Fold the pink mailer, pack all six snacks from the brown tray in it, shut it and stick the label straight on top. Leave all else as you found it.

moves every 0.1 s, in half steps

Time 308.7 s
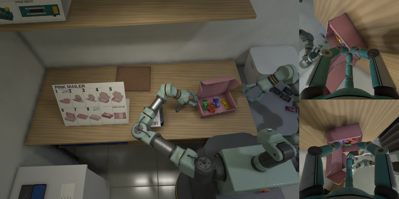C559 R642763417433574490463455419053t500466647i529517646m470517646e718757377 L563775409577564501436577500011t500515645i512493645m488493645e481752349

R509500636468554547500 L499498498500500500500
R475498624468552547500 Lm499499501
R433502589476540535500
R408510553486522519500
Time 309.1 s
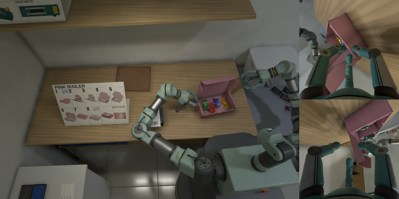C559 R640763439415553500457431441053t500466647i529517646m470517646e710765380 L563775409577564501436577499018t500517647i515492646m485491646e481752349

R421508521e439528526
hold
R484498498
hold
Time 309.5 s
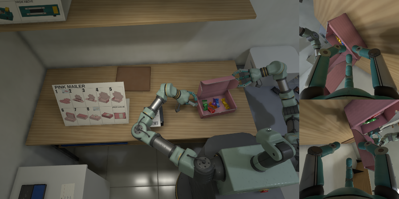C559 R630764442414550502457429444053t500466647i529517646m470517646e703768383 L563776409577564501436577499018t500517647i515492646m485491647e481752349

hold
hold
L522498473500482500500
L540498447500466500500e480522461
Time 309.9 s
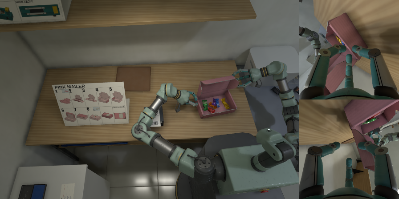C559 R630764442414550502457429444053t500466647i529517646m470517646e703768383 L563776408576564502436577498018t500517647i515492646m485491647e481752349

L545506438500462500500
L533514451501472498500
L518522474
L509522490498494499500
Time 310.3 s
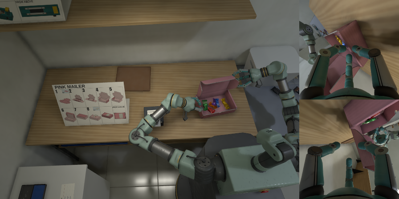C559 R630764442414550502457429444053t500466647i529517646m470517646e703768383 L569778400575564516437577487018t500517647i515492646m485491647e477756342

L503520497
L501520498
L502524499
L506524500m500504500
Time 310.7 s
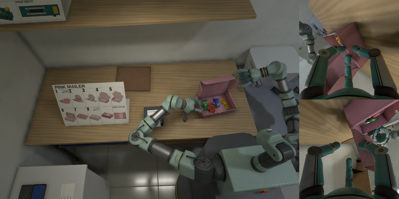C559 R630764441414550502457429444053t500466647i529517646m470517646e703768383 L569779400575564517438577486022t500517647i515487646m485487647e477757341

Li500505501
hold
Ri501500500 L509520498i500507500m500507499
Li499508500m500508499
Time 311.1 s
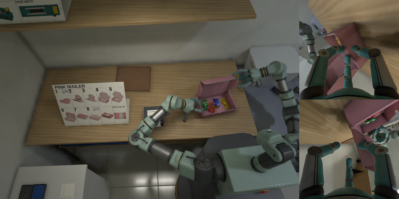C559 R630764441414550502457429444053t500466647i529517646m470517646e703768383 L569780400576563517438578487023t500517647i515486647m486486647e477757341

L509520498i499509500
Li499510499
Li500510499m499510500
Li500511499m500511500
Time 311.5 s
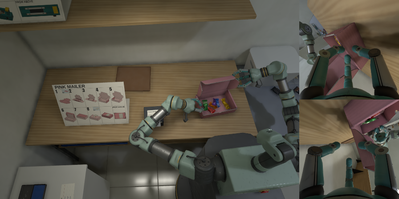C559 R630764442414550502457429444053t500466647i530517646m470517646e703768383 L570780400576563517438577486022t500517647i514487647m485486647e478758341

Lm500512499
Li501512499m499512499
Li501513498m499513498
Li501513498m499513498
Li501514498m498514498
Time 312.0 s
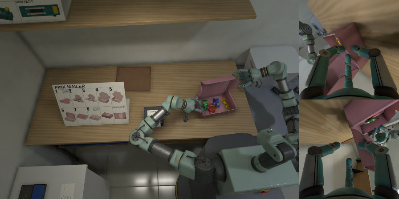C559 R630764442414550502457429444053t500466647i530517646m470517646e703768383 L570780400576563517438578487020t500517647i514488647m486488647e478758341

R493496502499484502500 Li502514498m498514498
R488494505499464502500 Lm498515498
R477490493501462502500 Li502514498
R469490477 Li502514498m498514498
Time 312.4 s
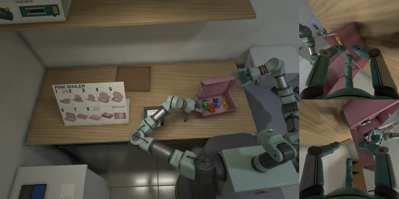C559 R629763442414549490466428439053t500466647i530517646m470517646e699763387 L570780400576563517438578487019t500517647i514490647m486490647e478758341

R460492466 Lm497515498
R453494466502496501500 Li502514498
R446496478510490501500i500501501
R440494491522482504500i501502501 Li503514498m497514498
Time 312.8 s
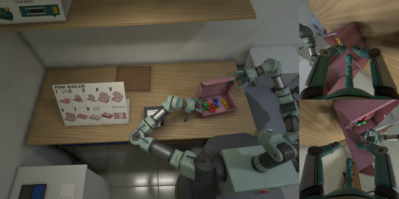C559 R622762437414549486470430436052t500466647i528515646m470517646e697765387 L570779400576563517438578487018t500517647i514491646m486491647e478758341

R443494503530472504500
R452494509533468507500 Lm496514498
R461496512537468508500i501502501
R468496512537468508500 Lm496513498
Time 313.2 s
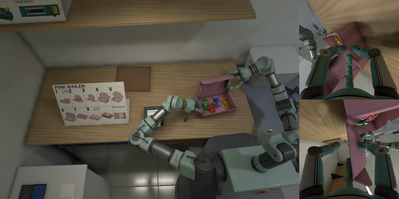C559 R614761437415549480485442420054t500466647i530518647m470517646e691761391 L570779400576563517438578487017t500517647i514492646m486492646e478758341

R472496511539470509500 Li504512499
R476494510538470511500
R481496507531478509500i499498500m501500501
R491496504517490505500m501501501
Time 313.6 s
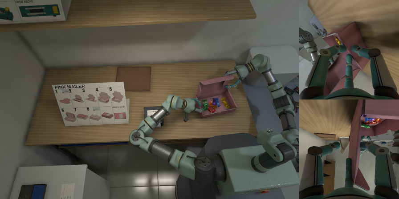C559 R610761439416549476503460409055t500466647i531521647m470516646e687758394 L570779400576563517438578487017t500517647i514492646m485492646e478758341

R503500497494508498500i498496500 Lm496513499
R515502490473524492500i498495499 Lm495512499
R527504487458536488500i497495499 Li505512500
R537504486451542488500i497496499e531536478
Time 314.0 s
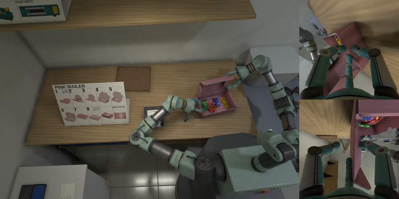C559 R612761438416549479493451413054t500466647i531518647m470517647e689760392 L570779400576563517438578487018t500517647i515492646m485492646e478758341

R548504484451544490500 Lm495512500
R559504483453542491500i496498499
R567502490464532494500m501501499 Li505512500
R573500498
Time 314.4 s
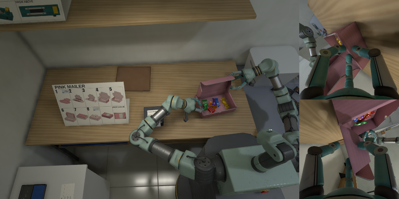C559 R621762436414549486471431433052t500466647i528515646m470517647e697765387 L570779400576563517438578487018t500517647i515491647m486492646e478758341

R582498504i500501500 Li505512499m494512499
R587498508i501502501
R571498506i502502501 Li506512499
R541498503m500499500
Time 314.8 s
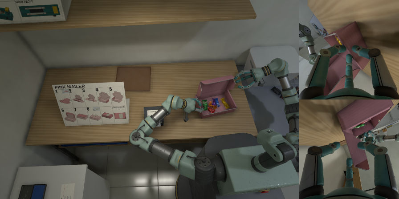C559 R635762437414549487469429437052t500466647i529516647m471518646e705763384 L570779400576563517438578487018t500517647i515491646m485492646e478758341

Ri501501500
hold
Lm493511500
hold
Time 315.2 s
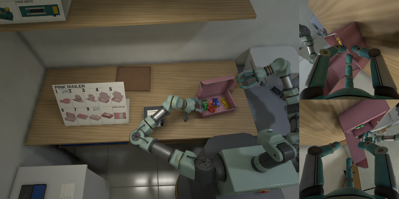C559 R636762437414549487469429437053t500466647i530517647m471517646e706762384 L570779400576563517438578487018t500517647i515491646m485492646e478758341

Li506511500
hold
R496498499
Li507511500
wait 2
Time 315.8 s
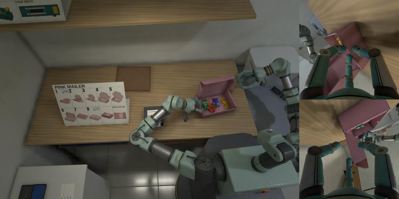C559 R636762437414549487469429437053t500466647i530517647m471517646e706762384 L570779400576563517438578487018t500517647i515491646m485491646e478758341

R510470517516484480500t500498500i502501500m498501500 L499508498498500501500
R522440533534470462500t500489500i509505500m490505500 L501498498498500499500m492511500
R532408542546458447500t500481500i516509500m483510500 L501492498i507511500
R531398536550456441500t500476500i521512500m478513500 L499492498m492509501
